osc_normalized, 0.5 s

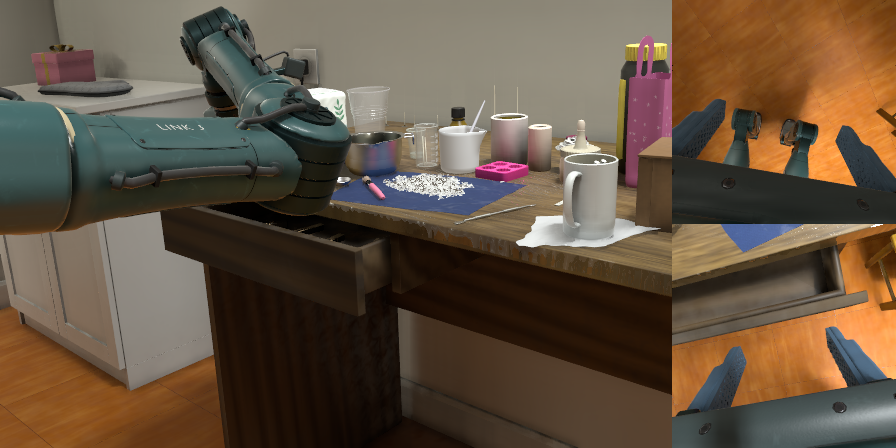R 594 -387 142, 25 -24 -94, -71 -71 0, 80. L 488 32 266, 0 0 -100, 0 -100 0, 110. Camera -378 -490 384, 96 3 -29, 1 -100 -6

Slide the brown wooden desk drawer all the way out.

[0.164, -0.156, -0.122, 0.058, 0.059, -0.002, 0.76, 0.000, 0.000, 0.000, 0.000, 0.000, 0.000, -1.00]
